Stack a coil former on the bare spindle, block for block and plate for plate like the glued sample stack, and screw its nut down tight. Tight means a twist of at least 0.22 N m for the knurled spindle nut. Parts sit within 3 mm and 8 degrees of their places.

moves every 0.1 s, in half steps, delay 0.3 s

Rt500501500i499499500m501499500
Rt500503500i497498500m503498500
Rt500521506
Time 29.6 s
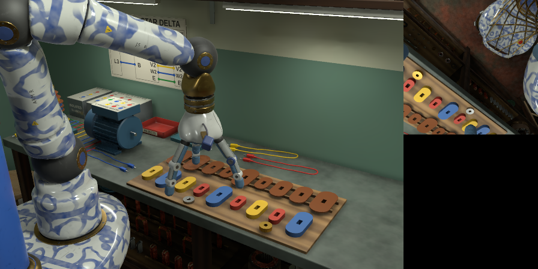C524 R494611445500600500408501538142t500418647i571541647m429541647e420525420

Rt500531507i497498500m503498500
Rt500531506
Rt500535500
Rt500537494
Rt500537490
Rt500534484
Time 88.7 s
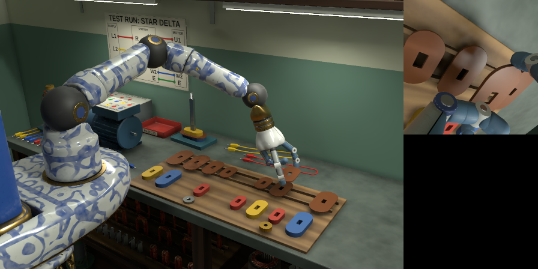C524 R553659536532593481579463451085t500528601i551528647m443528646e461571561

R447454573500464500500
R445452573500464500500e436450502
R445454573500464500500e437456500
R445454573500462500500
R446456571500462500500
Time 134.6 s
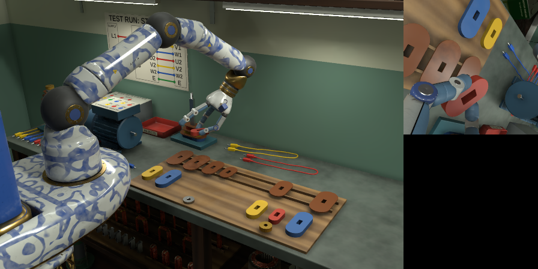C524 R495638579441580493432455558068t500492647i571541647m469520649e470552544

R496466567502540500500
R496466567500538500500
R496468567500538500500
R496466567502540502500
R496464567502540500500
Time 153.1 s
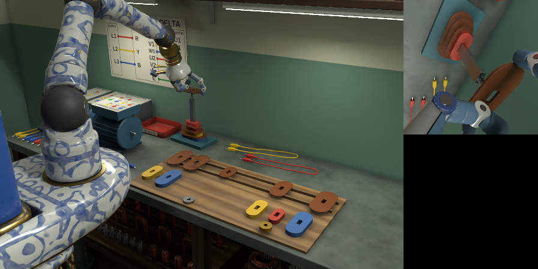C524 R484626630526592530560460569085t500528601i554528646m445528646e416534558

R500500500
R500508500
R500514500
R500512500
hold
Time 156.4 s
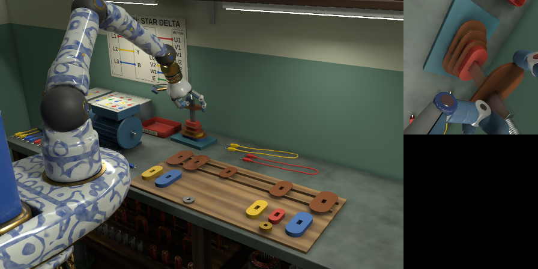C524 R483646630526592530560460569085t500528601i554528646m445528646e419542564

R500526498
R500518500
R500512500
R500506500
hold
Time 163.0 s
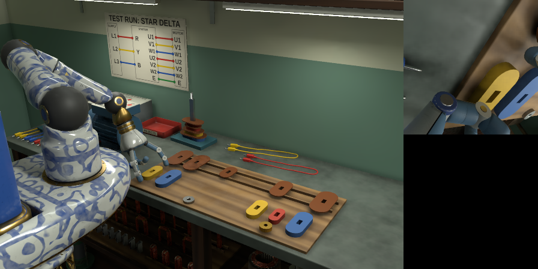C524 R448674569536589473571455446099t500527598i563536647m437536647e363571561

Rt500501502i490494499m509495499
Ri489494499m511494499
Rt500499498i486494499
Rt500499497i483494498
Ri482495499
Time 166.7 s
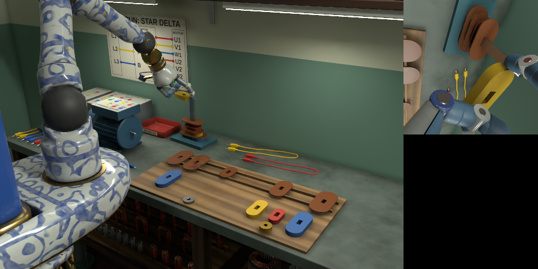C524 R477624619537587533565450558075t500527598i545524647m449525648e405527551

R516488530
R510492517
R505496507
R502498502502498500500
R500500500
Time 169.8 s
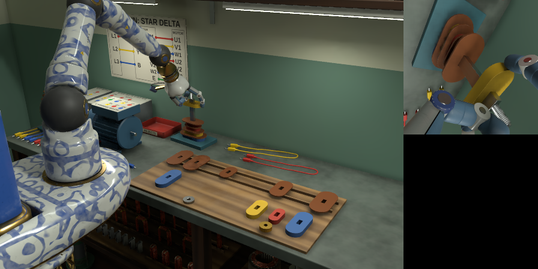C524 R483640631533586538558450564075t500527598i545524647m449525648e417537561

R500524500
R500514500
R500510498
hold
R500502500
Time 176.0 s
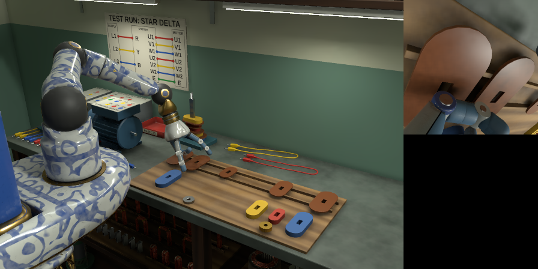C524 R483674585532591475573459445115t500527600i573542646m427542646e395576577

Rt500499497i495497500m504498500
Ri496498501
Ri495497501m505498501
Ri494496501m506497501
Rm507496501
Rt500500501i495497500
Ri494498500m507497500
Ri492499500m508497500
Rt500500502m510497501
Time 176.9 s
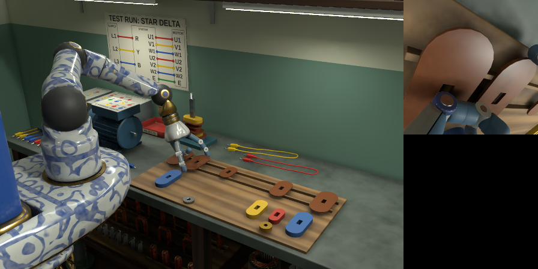C524 R483674585532591475573459445104t500527598i567537646m434537646e396577577

Rt500501502i492499501m509498501
Rt500501502m508499502
Ri491498502
hold
R500498500
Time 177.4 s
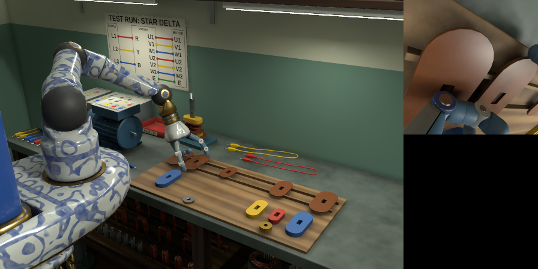C524 R483674585532591475573459445103t500528601i567537645m435535645e396577577

R500490500
R500476500498498500500
R500456500498494500500e489476493
R500440502500488500500e482462488
R498438502500476500500
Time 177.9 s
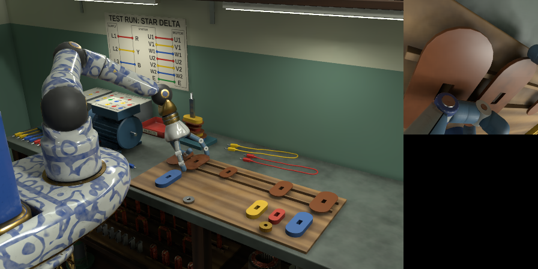C524 R483673585532591475573459445103t500529601i566536645m435536645e395575576

R501438504500468498500
R499442508498464498500
R499444510498462498500
R500446512500460498500
R500446514500462498500
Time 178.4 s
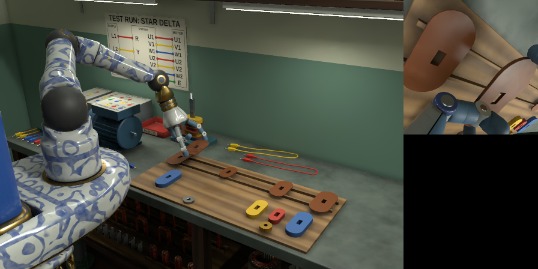C524 R483657586537591482582459460103t500529601i566536645m435536645e391562572

R500448518498462498500
R499450524500460500500e502450471
R499452526500462500500e506452471
R500454528500462498500e512452470
R500456532500462498500e517454472
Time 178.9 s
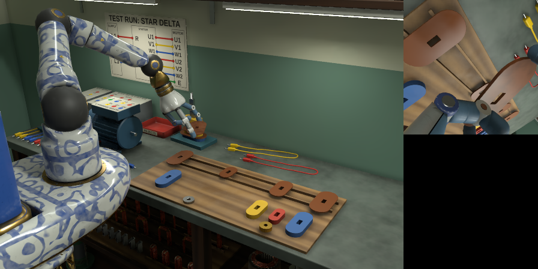C524 R483643591542591496590457493103t500528602i566536645m435536645e390546564

R501460536500462500500e521458473
R501462540502462500500e525462475
R499466542502462498500
R500468544502462498500
R502472548502460500500
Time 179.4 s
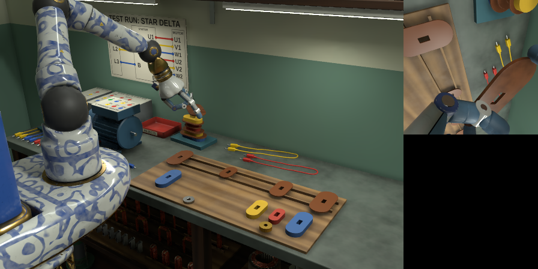C524 R483631600542590511587457525103t500529601i566536645m435536645e395535557

R502476550502460500500
R500480550500462500500
R498482551502466500500
R501486552502470500500
R501488552502478500500
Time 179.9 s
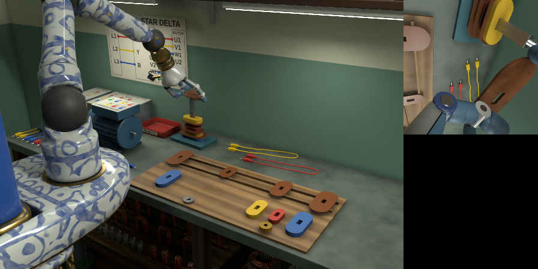C524 R483625612537590525574456551103t500529601i566536645m435536645e402529553

R500490550502488500500
R499494538502494500500
R501496524
R500498512
hold
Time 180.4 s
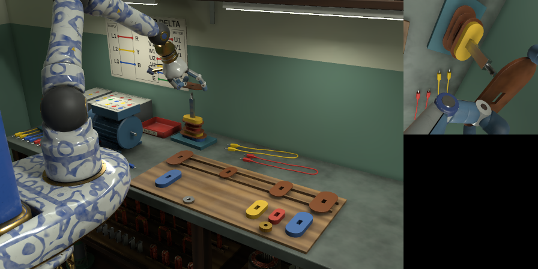C524 R482621627530589533560455567103t500528601i566536645m435536645e410531555

hold
hold
R502504498
R501510496500498498500
R499520496
R499528496
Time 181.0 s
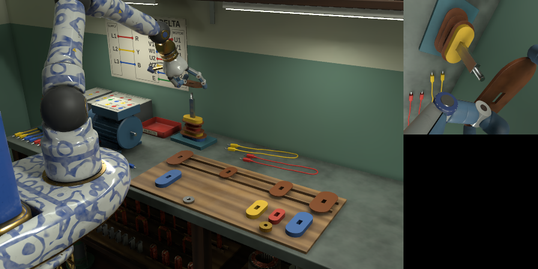C524 R482621629530589534559455567103t500529601i566536645m435536645e410532556

R500528498
R500522500
R500516500
R500512500
R500508500
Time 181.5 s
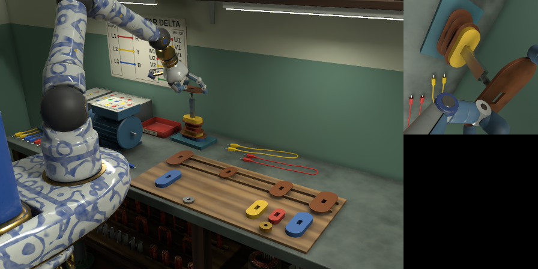C524 R482626628531589534558454567103t500528602i566536645m435536645e411533557

hold
hold
hold
R500508498
R500518498
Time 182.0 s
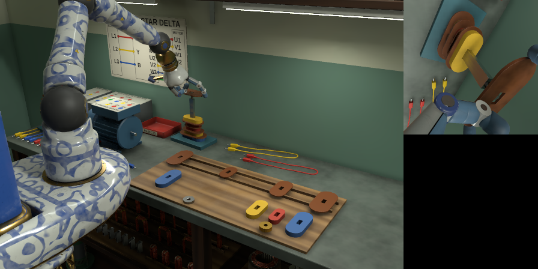C524 R482629628531589534558454567103t500529601i566536645m435536645e411534558

R500526500e499512510
R500530500
R500538500
R502550500
R500560500
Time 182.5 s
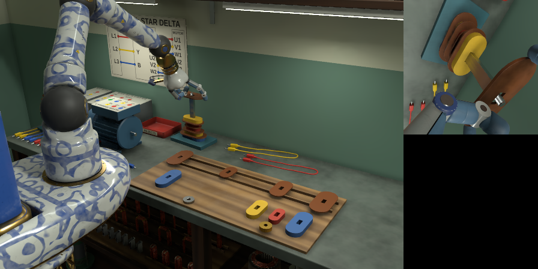C524 R482633628531589534559455567103t500529601i566536645m435536645e412535559

R500564500
R500554500
R500538500
R500524498
R500518500
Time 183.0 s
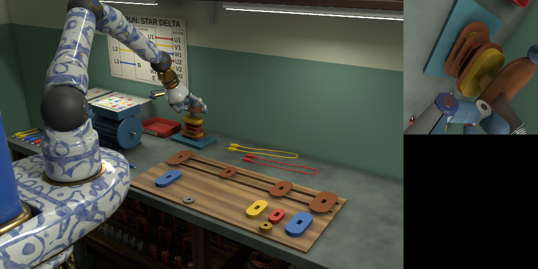C524 R483648628531589534559455567103t500528601i566536645m435536645e417542564

R500510500
hold
hold
Ri504502501m497502501
Ri502501501m499501502
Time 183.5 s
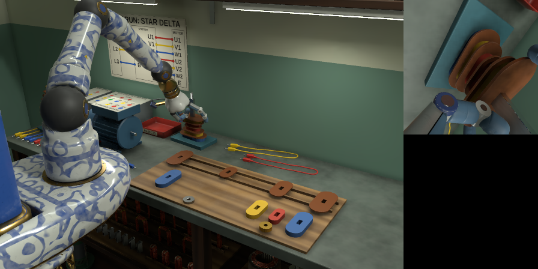C524 R483654628531589534558454567103t500529601i566536645m435536645e419543565

Rt500500501i502501502
Rt500499500i505503499m497502500
Rt500499498m493504499
Rt500499497m494504498
Rt500499497i501502500m497503499
hold
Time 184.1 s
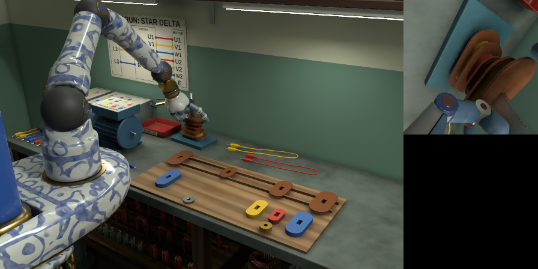C524 R482654628531589534558454567111t500528601i572540645m430539646e419543565

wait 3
R500490500t500501501
R498478496
R486468484500502500500t500501502
R478464467500504500500
R488474437500508500500t500500502
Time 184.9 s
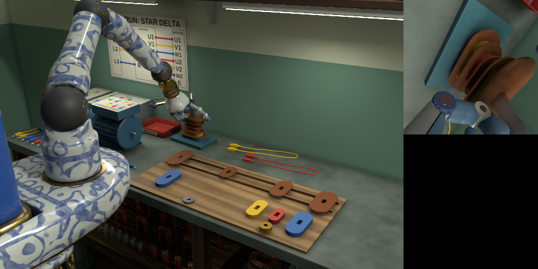C524 R482652628531589534558454567115t500527599i573542645m427542645e418542564

R507486412498516500500
R528498402498524502500t500499498
R544504400498530502500e516480480
R552508401498534500500
R554510402498536500500t500500499
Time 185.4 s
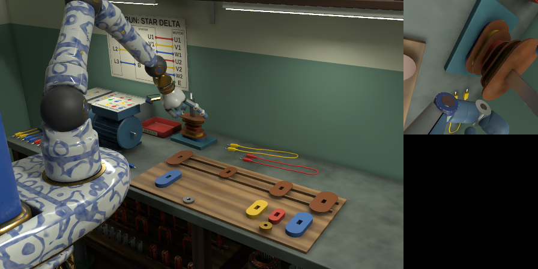C524 R481646613533589531564454562115t500528601i573542645m427542645e418531555

R554510402498536502500
R554510402498534502500
R554510404498534500500
R554510404498536500500t500500501
R555510406498534502500
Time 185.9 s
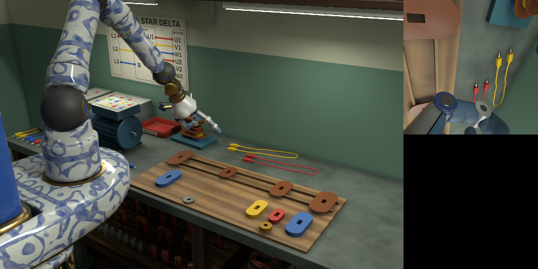C524 R495648587540590520580456539115t500527598i573542645m427542645e426528551

R554510404498534502500t500500502
R554510402500536502500t500501502
R554510404500536500500t500501502
R556510404498534500500e537522505
R555508406498534502500t500499498e535526510
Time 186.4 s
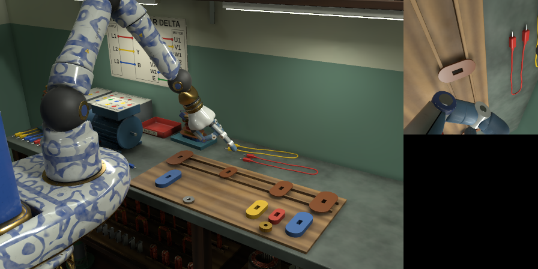C524 R508650564543590507589457515115t500527599i573542645m427542645e434528549

R555508406500534502500t500499497e539528507
R556508404500536500500e545532504
R554510404500536500500e545536504
R555508406500534500500e549540504
R556508404500534500500
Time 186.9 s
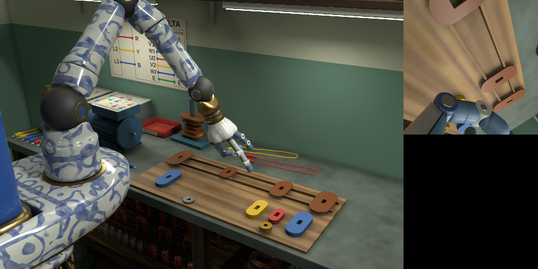C524 R525653535541591493589459483115t500527599i573542645m427542645e448535549

R556508404500534500500
R555510406500532500500t500500501
R553512411500528500500
R548518417500520500500t500500502
R541524428500512498500t500501502
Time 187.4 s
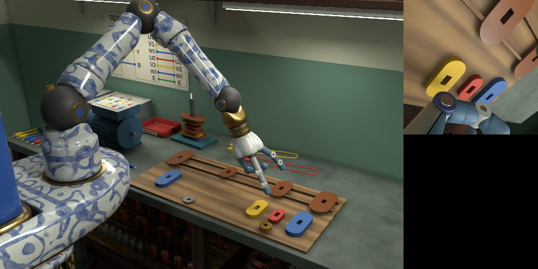C524 R538656512536591481581460458115t500527598i573542645m427542645e459545549

R528530450500506498500t500501502e539532475
R516534470500504498500
R508530487t500499498
R501522496t500499497
R500512500
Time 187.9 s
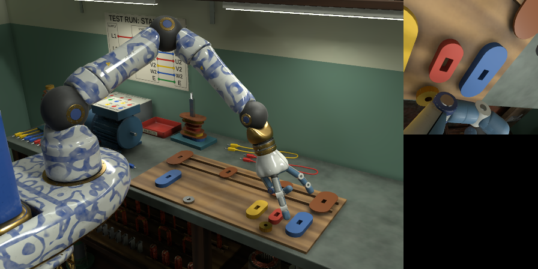C524 R550662491532592476573460445116t500528601i573542645m427542645e475557541

hold
hold
hold
Ri495497501m506497501
Rt500500501
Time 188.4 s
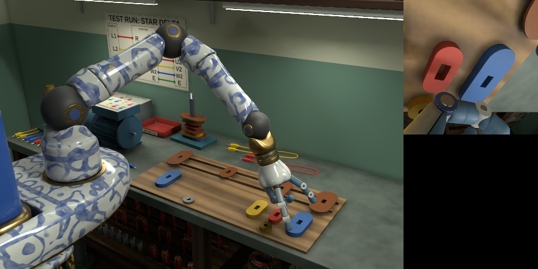C524 R551667490532591475572459444115t500527598i573542645m427542645e476559540

hold
Rt500500501
Rt500501502
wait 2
Rt500499498
hold
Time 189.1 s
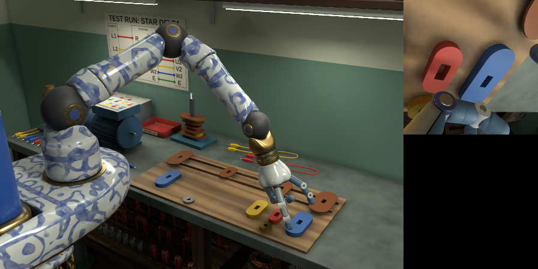C524 R551666490532591476572459444107t500528601i568539646m433539646e476559540

Rt500499498
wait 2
R500506502
R500516502500498502500
R500526500t500500501
R500530500
R498526502t500501501
R500518500t500501501
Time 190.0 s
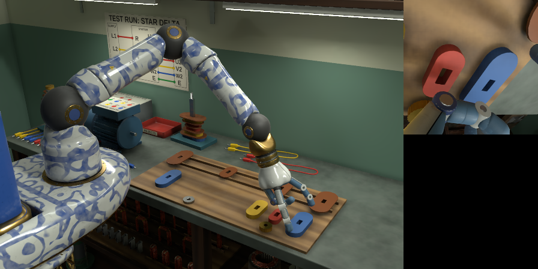C524 R551669490532592476573460445107t500527599i568539646m433539646e477560540

R500508500t500501502
R500502500t500500501
Rt500499498
hold
Ri494497500m506497500
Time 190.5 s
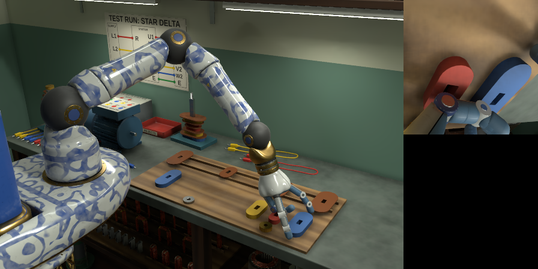C524 R551674490532592476573460445107t500528601i568539646m433539646e479563539

Ri491496501m508495501
Ri491496501m509495501
Ri491495500m509495500
Ri491495500m509495500
Rt500500501i489494500m511495500
Ri485494500m515495500
